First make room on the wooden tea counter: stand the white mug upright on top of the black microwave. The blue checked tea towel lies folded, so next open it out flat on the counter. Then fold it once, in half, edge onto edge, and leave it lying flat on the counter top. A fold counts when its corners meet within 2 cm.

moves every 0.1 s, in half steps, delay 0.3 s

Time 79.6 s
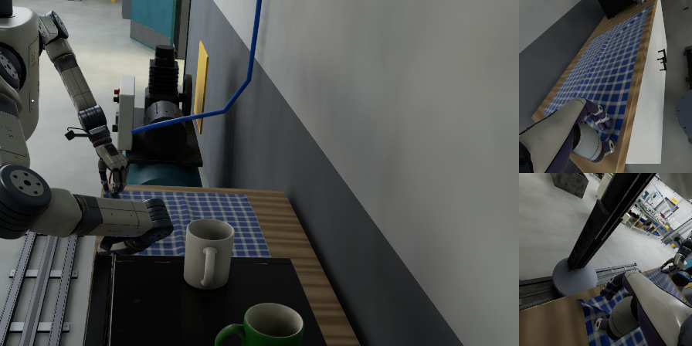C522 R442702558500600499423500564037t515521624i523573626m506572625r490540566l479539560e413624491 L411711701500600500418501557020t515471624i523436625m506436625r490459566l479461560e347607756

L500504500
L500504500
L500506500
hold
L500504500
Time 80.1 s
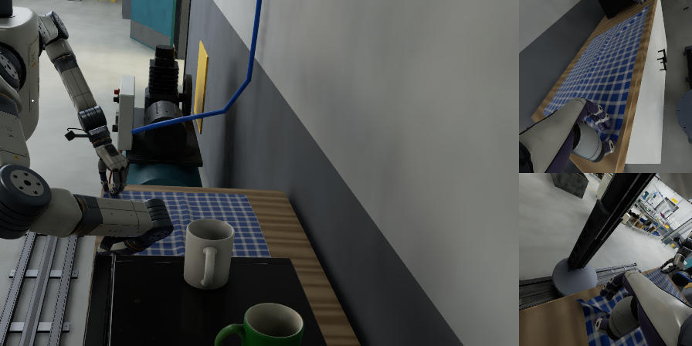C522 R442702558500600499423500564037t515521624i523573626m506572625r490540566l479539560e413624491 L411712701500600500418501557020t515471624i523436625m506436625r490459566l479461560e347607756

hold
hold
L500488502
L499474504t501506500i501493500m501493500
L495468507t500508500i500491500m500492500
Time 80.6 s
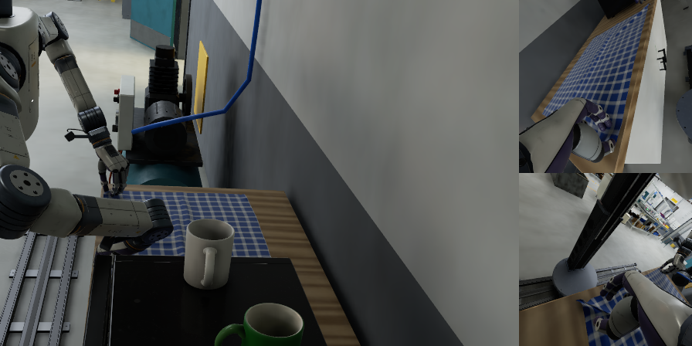C522 R442702558500600499423500564037t515521624i523573626m506572625r490540566l479539560e413624491 L411712701500600500418501557020t515471624i523436625m506436625r490459566l479461560e347608756

L486474508i500493500
L489484506
hold
hold
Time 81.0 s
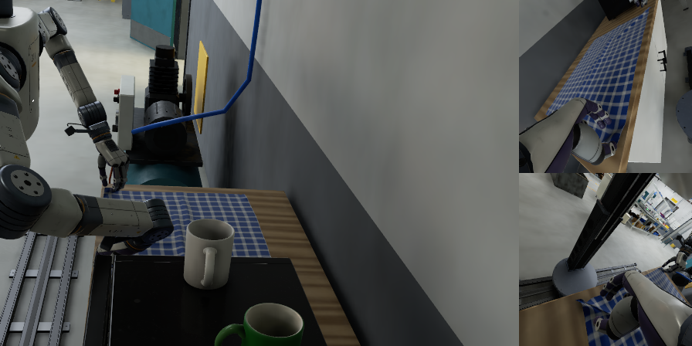C522 R442703558500600499423500564037t515521624i523573626m506572625r490540566l479539560e413624491 L410708702500600500418501557033t515477624i524429625m506429625r490459566l479461560e345604756

hold
hold
R493514495502496500500t500502500i500498500m500499500 L498506500
R486528489502494500500t501508499i500495499m500496499r500500499l500500499 L498512500502500502500
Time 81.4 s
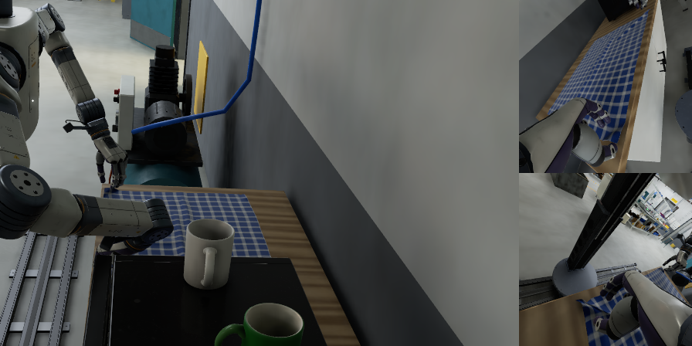C522 R442702558500600499423500564037t515521624i523573626m506572625r490540566l479539560e413624491 L409706703500600500418501557036t515479624i524428625m506428625r490459566l479461560e344602756

R484536487502494500500t500502500i500498500m500499500r500500501 L498516500
R490532490500494498500t501508499i500495499m500496499r500500499l500500499 L500516500
R493528495t500501500i500499500m500499500r500500501l501500500 L500520500
R496522497500498500500t500507498i500496499m500496499r500500498l501500499 L500520500
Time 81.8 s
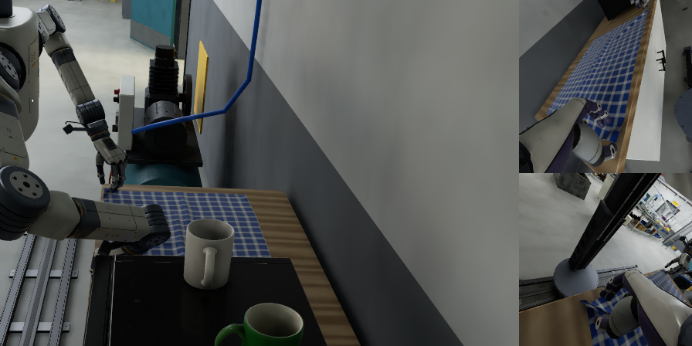C522 R440706557500600500421500561030t515525624i523569625m506570625r490540565l478539559e413625491 L409708703500600500418500557036t515479624i524428625m506428625r490459566l479461560e344603756

R500512500t499500500i500499500m500500501r500500501l500500501
R500504500t499496501i500501501l500500501 L500504500
Ri500502501r500500501
hold
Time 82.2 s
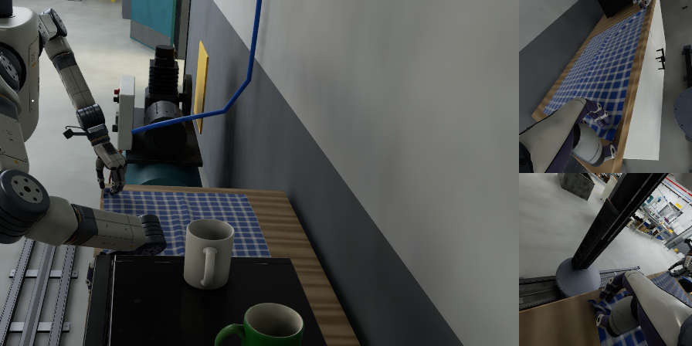C522 R439711556500600500420500559022t516530623i523566625m506567624r490540565l479539559e412627491 L409711703499600500418499557036t515479624i524428625m506428625r490459566l479461560e346605756

R500500500
L500502500
R500504500 L500504500
R500506500 L500504500
R500506500 L500504500
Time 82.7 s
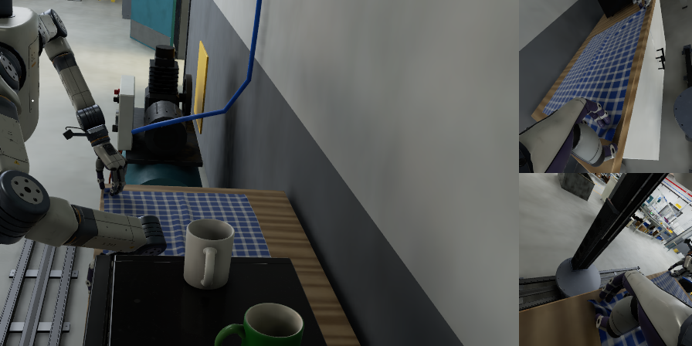C522 R439711556500600500420500560028t515525624i523568626m506568625r490540566l479539560e412627492 L409712703499600500418499557036t515479624i524428625m506428625r490459566l479461560e346606756

R500504500 L500504500
R500506500
hold
Li500500501
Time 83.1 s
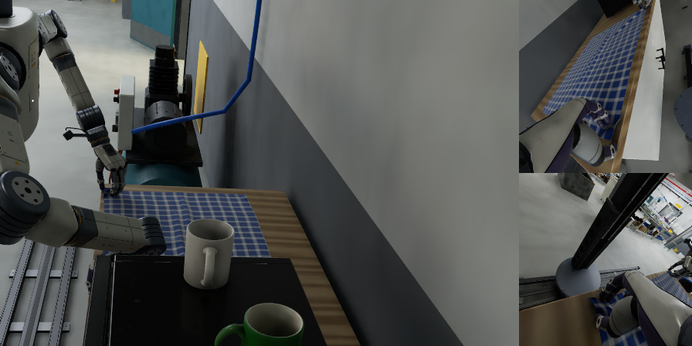C522 R439712556500600500420500560028t515525624i523568626m506568625r490540566l479539560e412628492 L409712703500600500418500557036t515479624i523428625m506428625r490459566l479461560e346606756

hold
Rt501500500i500501500 Lm501499501
Rm500501501 Li501499500
Rt501505500i500495500m500496501 Lt500495500i501505500m500505500
hold
Rt500505500i500494500m500496500 Lt500495500i500505500m500505500
R502504500t500504500i500494500m500495500 Lt500496500i499506500m500505500
Rt500504500i500494500 Lt500496500i500505500m500505500
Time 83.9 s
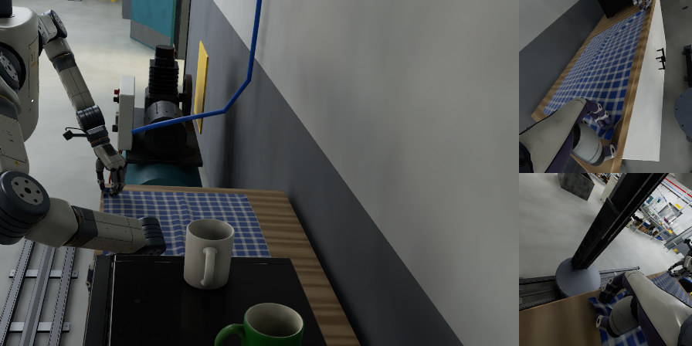C522 R439712556500600501420500560023t515527624i524566626m506565625r490540566l479539560e412628492 L409712703500600500418500557031t515476624i524430626m507430625r490459566l479461560e346606756

Rt500504500i500494499m500496500 L498506502t500496500i500505500m500505500
Rt500504500i500493499m500496500 Lt500496500i500505500m500505500
Rt500504500i500494500m500496500 L500504502t500496500i500505500m500505500
Rt500505500i500496500m500496500 Lt500496500i500506500m500505500
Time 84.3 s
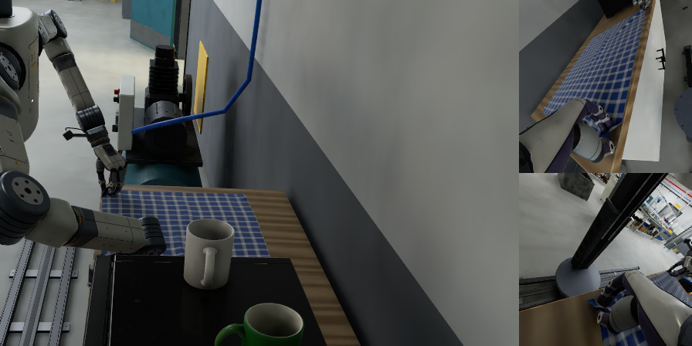C522 R439712556500600501420500560014t515531624i524560626m506560625r490540566l479539560e413628492 L409712702500600500418500557021t515472624i524436626m506436625r490459566l479461560e346606756

Rt500505500i500495500m500495500 Lt500496500i500506500m500506500
Rt500506499i500494499m500495500 L497506504t500496500i499507500m500505500
Rt499507500m500495500 Lt500495500i499507499m500506500
Rm500495500 Lt500495500i499507499m500506500
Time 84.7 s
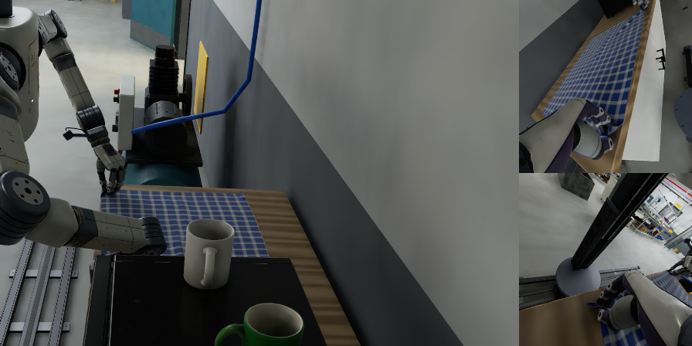C522 R439712556500600500420500560004t515535625i524553626m506555625r490540566l479539560e413628492 L409712702500600500418500557009t515466624i524442626m507442626r490459566l479461560e346606756

R500506498t500508498i498496499m500497499 L499506504t500495500i500502499m500506500
R500506498t501516495i497492497m499493497r500500497l500500498 L499504504t500495500i499501499m500505500
Rt501522491i496488495m499490494 Lt500493499m500501499
Rt502523492m499489495r500500497l501500497 L499506504t501490497i499507498m499505498
